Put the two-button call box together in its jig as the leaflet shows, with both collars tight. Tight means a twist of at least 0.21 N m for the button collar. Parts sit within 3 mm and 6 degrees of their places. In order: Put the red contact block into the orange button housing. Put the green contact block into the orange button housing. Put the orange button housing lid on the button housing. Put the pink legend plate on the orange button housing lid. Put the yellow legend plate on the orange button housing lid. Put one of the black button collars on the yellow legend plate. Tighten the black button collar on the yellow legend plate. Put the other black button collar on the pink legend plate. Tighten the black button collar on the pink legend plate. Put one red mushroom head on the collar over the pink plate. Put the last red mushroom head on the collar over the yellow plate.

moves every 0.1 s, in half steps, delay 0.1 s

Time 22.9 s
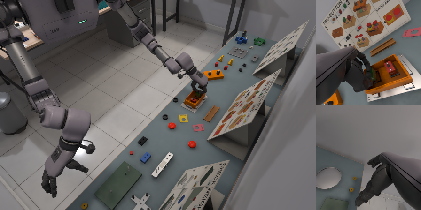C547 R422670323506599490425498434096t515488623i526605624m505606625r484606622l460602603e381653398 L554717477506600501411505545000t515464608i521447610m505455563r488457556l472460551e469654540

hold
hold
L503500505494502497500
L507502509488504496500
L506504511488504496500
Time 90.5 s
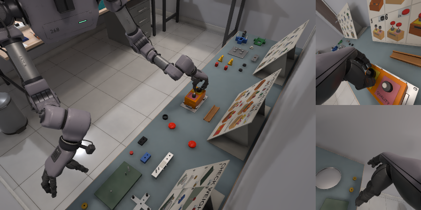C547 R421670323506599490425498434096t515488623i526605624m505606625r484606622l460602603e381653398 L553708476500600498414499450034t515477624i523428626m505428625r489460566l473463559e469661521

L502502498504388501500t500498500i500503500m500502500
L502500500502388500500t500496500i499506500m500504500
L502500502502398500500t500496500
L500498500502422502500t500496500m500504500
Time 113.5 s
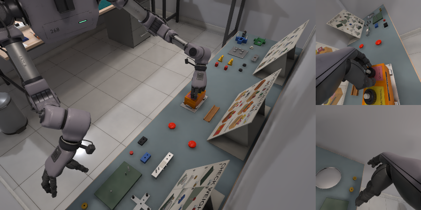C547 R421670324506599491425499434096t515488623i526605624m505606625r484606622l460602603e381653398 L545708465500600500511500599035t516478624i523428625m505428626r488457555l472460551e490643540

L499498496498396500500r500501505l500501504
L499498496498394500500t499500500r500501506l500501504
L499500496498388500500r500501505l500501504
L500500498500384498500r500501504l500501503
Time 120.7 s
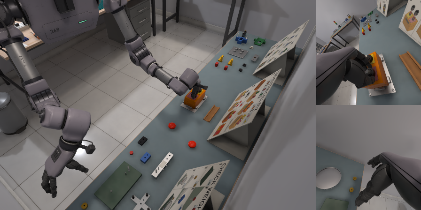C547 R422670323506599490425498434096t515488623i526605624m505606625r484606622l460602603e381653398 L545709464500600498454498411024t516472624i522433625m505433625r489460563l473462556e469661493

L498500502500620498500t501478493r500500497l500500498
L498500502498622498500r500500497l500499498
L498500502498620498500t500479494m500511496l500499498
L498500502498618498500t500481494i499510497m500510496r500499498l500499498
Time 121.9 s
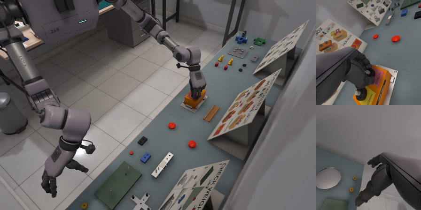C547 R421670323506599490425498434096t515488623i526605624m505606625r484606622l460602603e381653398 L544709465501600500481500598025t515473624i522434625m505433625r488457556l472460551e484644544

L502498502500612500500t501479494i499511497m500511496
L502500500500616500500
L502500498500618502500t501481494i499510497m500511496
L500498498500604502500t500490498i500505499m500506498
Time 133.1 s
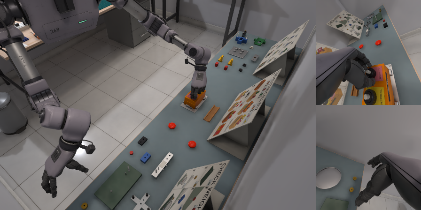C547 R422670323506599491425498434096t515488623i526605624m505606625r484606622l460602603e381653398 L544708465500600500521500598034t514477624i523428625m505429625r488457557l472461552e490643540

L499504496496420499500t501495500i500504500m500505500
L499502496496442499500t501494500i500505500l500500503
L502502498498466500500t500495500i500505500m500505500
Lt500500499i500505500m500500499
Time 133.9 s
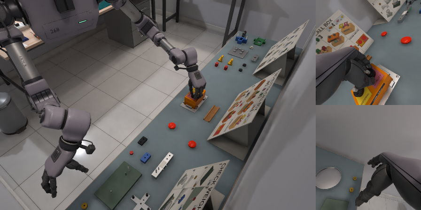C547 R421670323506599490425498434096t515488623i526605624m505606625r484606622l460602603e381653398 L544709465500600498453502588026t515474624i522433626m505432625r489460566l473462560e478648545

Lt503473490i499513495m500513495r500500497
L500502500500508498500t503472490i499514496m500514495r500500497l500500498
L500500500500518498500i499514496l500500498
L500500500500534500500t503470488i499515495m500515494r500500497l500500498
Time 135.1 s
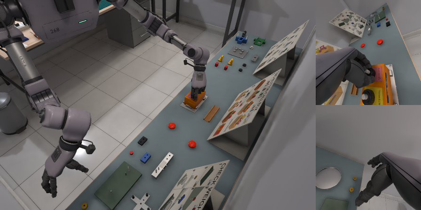C547 R421670323506599490425498434096t515488623i526605624m505606625r484606622l460602603e381653398 L544709465500600499516501599023t515471624i522434625m505434625r488459557l472461552e490643538

L500502500500534500500
L498502500500532500500
L498502498502530500500
L498502498502524500500
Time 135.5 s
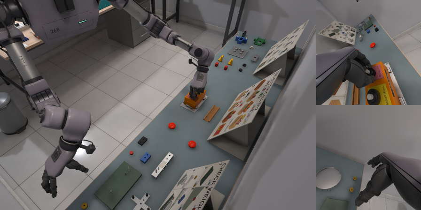C547 R422670323506599490425498434096t515488623i526605624m505606625r484606622l460602603e381653398 L545709465500600498540502592023t517471624i522434625m505434625r488458556l472460551e493644532

L498502500500514500500
L498502500500510500500t499465485m500516493r500499499l500499499
L498502500500510500500
L500502500500510502500
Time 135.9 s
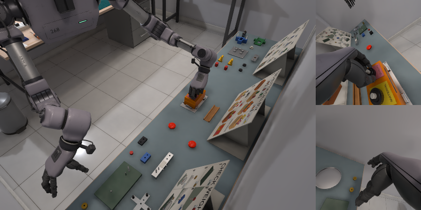C547 R422670323506599490425498434096t515488623i526605624m505606625r484606622l460602603e381653398 L545709465500600498553501585023t518472624i522434625m505434625r488458556l472460551e494644528

L500502500500508502500
L498502500502508500500
L498502500500510498500t497465485
L498504500500510500500
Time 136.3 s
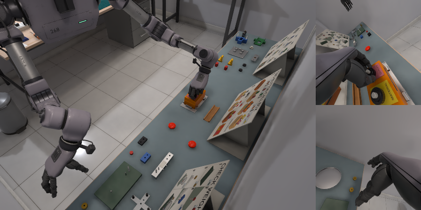C547 R422670323506599490425498434096t515488623i526605624m505606625r484606622l460602603e381653398 L545709465500600498557502582023t518472624i522434625m505434625r488457555l472460550e495644525

L500502500500508500500
L500502498500510500500
L500502498500510500500
L500502498500510500500
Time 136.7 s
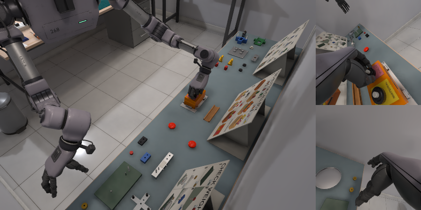C547 R421670323506599490425498434096t515488623i526605624m505606625r484606622l460602603e381653398 L545709465500600498563501578023t518472624i522434625m505434625r488457555l472460550e496645524

L500502500500510500500
L500500500500500500500
L500500498500496500500t496465485
hold
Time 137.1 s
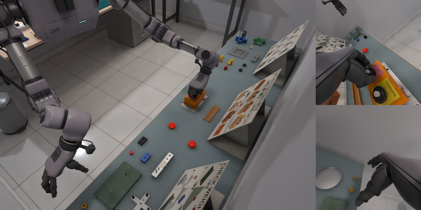C547 R422670323506599490425498434096t515488623i526605624m505606625r484606622l460602603e381653398 L545709465500600498565502576023t518472624i522434625m505434625r488457555l472460550e496645522

L500500498
hold
Lt498472489i499515495m500514494
Lt498489497i500506499m500505498
Lt500501500i500499500m500500501
Lm500499500
Lt499500500i500499500
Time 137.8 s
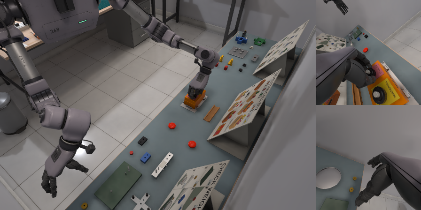C547 R421670323506599490425498434096t515488623i526605624m505606625r484606622l460602603e381653398 L545709465500600498564502577026t518474625i522433625m505433626r488457555l472460550e496645523

Lt499500500i500499500m500499500
L500500500500500500500t499501500i500497500m500497500
Lt499506500i501494500m500493500r500501503l500501502
Lt498506499m500495499r500501505l500501504
L500488500t498504500i500498500m500498500r500501505l500501504
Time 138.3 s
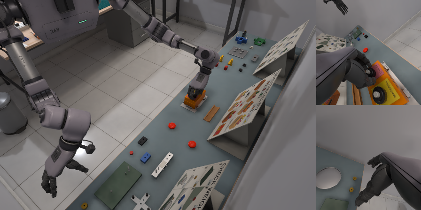C547 R421670323506599490425498434096t515488623i526605624m505606625r484606622l460602603e381653398 L545709465500600498565502576035t517478625i523428625m505428626r488458557l472460551e496645523

L500472500t499500500r500501505l500501505
L496456497t499499500m500501500r500501505l500501504
L489450490498496500500t500501500i500499500m500499500r500501505l500501504
L468462471493480495500t500505500i500495500m500495500r500501503l500501503
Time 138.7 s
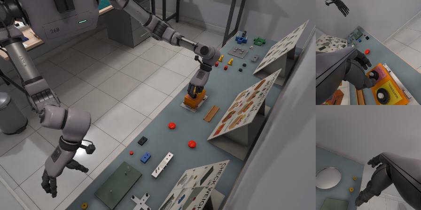C547 R422670323506599490425498434096t515488623i526605624m505606625r484606622l460602603e381653398 L544702465500600498564501576037t515479624i523427625m505427625r489459563l473461557e497643525

L443486449487460490500t500507500i501493500m500492500
L418512430478440488500
L405528418469428489500
L402538416463422492500
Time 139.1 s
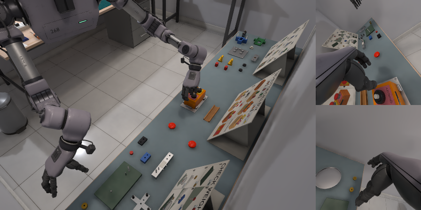C547 R422670323506599491425498434096t515488623i526605624m505606625r484606622l460602603e381653398 L535700455508599491543504590050t515485624i523421625m505420626r489460566l473462560e489645538

L404544414459420494500
L415546424459424494500
L425548434460432496500
L443540453470450497500
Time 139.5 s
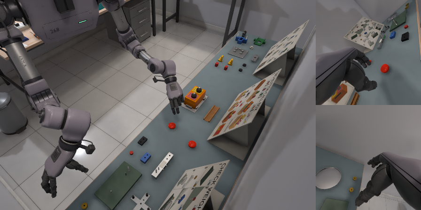C547 R421670323506599490425498434096t515488623i526605624m505606625r484606622l460602603e381653398 L514709436524593471485533593052t515486624i523420625m505419625r489460566l473462560e451662533

L464528470482470499500
L484516485
L495506493496496499500
hold
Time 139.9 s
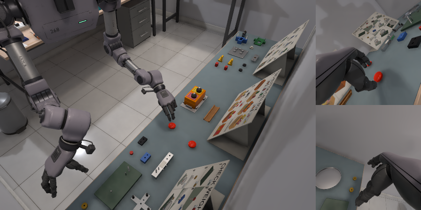C547 R421670323506599490425498434096t515488623i526605624m505606625r484606622l460602603e381653398 L508714430530589465468543584052t515486624i523420625m505419625r489460566l473462560e430665521

hold
L505500493505500505500
L513500484513500510500
L518504474527500522500
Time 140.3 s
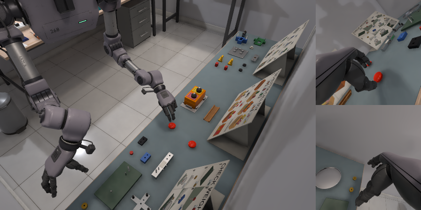C547 R421670324506599490425498434096t515488623i526605624m505606625r484606622l460602603e381653398 L508714429528590467467541585052t515486624i523420625m505419625r489460566l473462560e430665520

L520514473541500535500
L520522477543498537500
L515526482538498530500
L507532491523500520500
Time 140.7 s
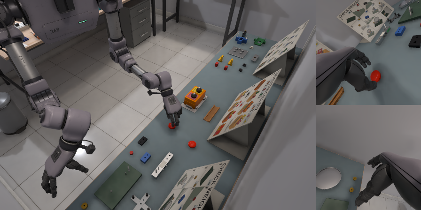C547 R422670323506599490425498434096t515488623i526605624m505606625r484606622l460602603e381653398 L512718425506600492460509591052t515486624i523420625m505419625r489460566l473462560e440667507

L503536494511500510500t500497500i500502500m500502500
L500534500t500493500i500505500m500505500
L498526500m500505500
L500514500i500505500m500505500
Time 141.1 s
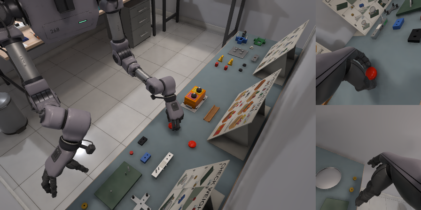C547 R422670323506599490425498434096t515488623i526605624m505606625r484606622l460602603e381653398 L512725425500600501460499592047t515484624i523422625m505421625r489460566l473462560e445667501

L500506500t500496500i500505500m500505500
Li500505500m500505500
Lt500496500i500505500m500505500
Lt500501500i500501500m500506500
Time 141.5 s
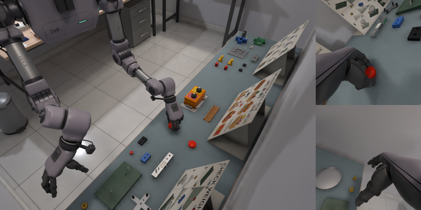C547 R421670323506599490425498434096t515488623i526605624m505606625r484606622l460602603e381653398 L512726424500600500460500592036t515479625i523428625m505428626r489460566l473462560e445667501

Lt500494499i500503499m500503499
Lt501482496i499508498m500507497r500500498l500500498
Lt503470491i499513497m500511495r500500497
L500498500t503468489i499515496m500514494l500500497
L500486500i499516496m500515495r500500497
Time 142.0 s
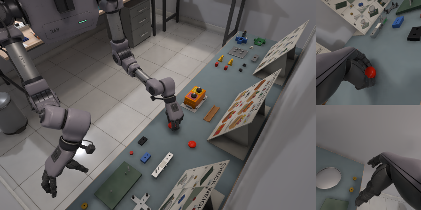C547 R421670323506599490425498434096t515488623i526605624m505606625r484606622l460602603e381653398 L512727425500600500460500592032t515477624i523430625m505430625r489460564l473462558e445667501

L502472502t503470490i499517496r500500497l500500498
L510450512l500500498
L524428526m500516494r500500497l500500498
L541422549
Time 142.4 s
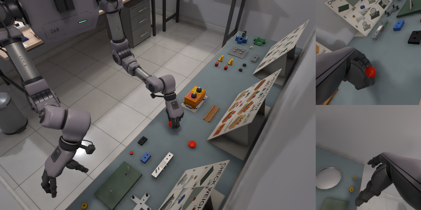C547 R421670323506599490425498434096t515488623i526605624m505606625r484606622l460602603e381653398 L513721425500600500460500592031t514476624i523430625m505430625r489460560l473462556e445667502

L556426569r500499497l500499498
L564440583
L571452588
L573464590i499517495r500499499l500499498
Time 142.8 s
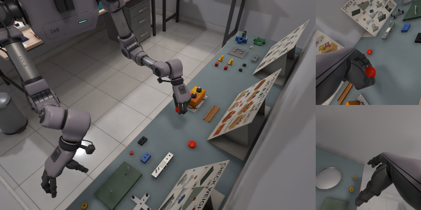C547 R421670323506599490425498434096t515488623i526605624m505606625r484606622l460602603e381653398 L523706438500600500460500592031t514476624i523430626m505430625r488459557l473461553e458664518

L573472590
L566484583
L559492574
L544498555
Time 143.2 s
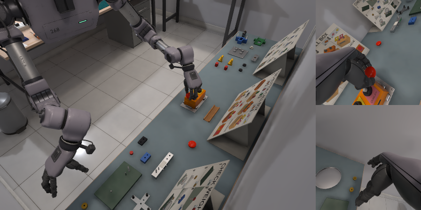C547 R422670324506599491425498434096t515488623i526605624m505606625r484606622l460602603e381653398 L538700457500600500460500592031t514476624i523430625m505430625r488458556l472461551e477650541

L527502535
L512502514
hold
hold
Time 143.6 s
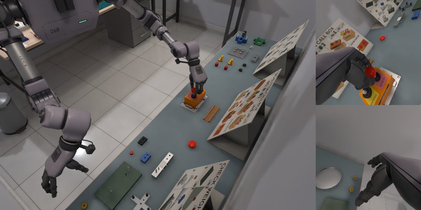C547 R421670323506599490425498434096t515488623i526605624m505606625r484606622l460602603e381653398 L544699465500600500460500592031t514476624i523430625m505430625r488458556l472461551e484641549

Lt505470489r500499499l500499499
hold
L500506502498500500500
L500510502
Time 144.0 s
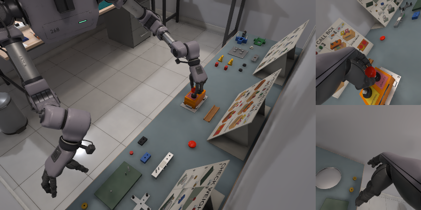C547 R421670323506599490425498434096t515488623i526605624m505606625r484606622l460602603e381653398 L544699465500600500460500592031t515476624i523430625m505430625r488457556l472460551e484641549

L498512502498500502500
L498510500
L500510500
L500510500
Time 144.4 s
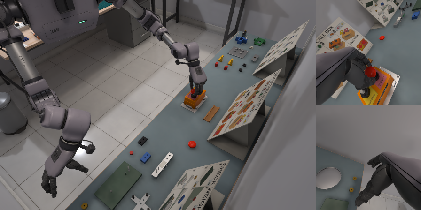C547 R421670323506599490425498434096t515488623i526605624m505606625r484606622l460602603e381653398 L544702465499600499460501592031t516476624i523430625m505430625r488457555l472460550e483642549

L500510500
L502510500
L500512500
L498512500
